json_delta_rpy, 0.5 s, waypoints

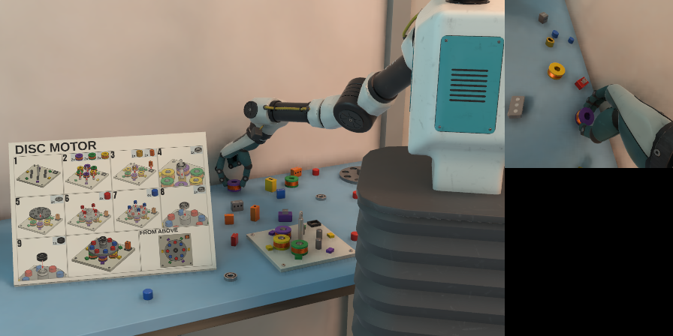R 515 -577 30, 0 0 -100, 100 -8 0, 29, tips 15 26 124, 24 70 125, 6 70 125, -10 42 56, -22 42 51. Base. Camera 81 1289 781, 19 -92 -35, -98 -20 -1

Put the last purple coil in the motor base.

{"arm": {"position": {"x": -13.0, "y": 14.2, "z": 77.1}, "rotation": {"roll": -0.4, "pitch": -0.2, "yaw": 0.0}, "grip": 0.16, "thumb": {"thumb_x": 1.2, "thumb_y": 15.0, "thumb_z": -3.9}, "index": {"index_x": -1.0, "index_y": -8.0, "index_z": -1.8}, "middle": {"middle_x": 0.0, "middle_y": -6.6, "middle_z": -2.0}, "ring": {"ring_x": 0.1, "ring_y": 1.6, "ring_z": -0.6}, "little": {"little_x": 0.4, "little_y": 0.0, "little_z": -0.2}}, "base": {"forward": 0.2, "left": -0.2, "turn_left": 0.0}}
